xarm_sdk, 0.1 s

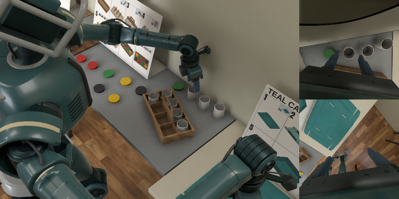R 500 -344 343, 0 0 -100, 0 -100 0, 110. L 535 328 82, 18 5 -98, 25 -97 0, 58. Base. Camera 269 -727 1124, 6 68 -73, 100 -8 1
right.set_servo_cartesian([500.1, -344.2, 343.1, -180.0, 0.0, -0.1])
right.set_gripper_position(850)
left.set_servo_cartesian([535.4, 328.1, 82.4, 180.0, -11.0, 14.3])
left.set_gripper_position(450)
base.move(0.0, 0.0, 0.0)

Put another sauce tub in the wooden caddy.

left.set_servo_cartesian([535.4, 328.1, 75.4, 180.0, -11.0, 14.3])
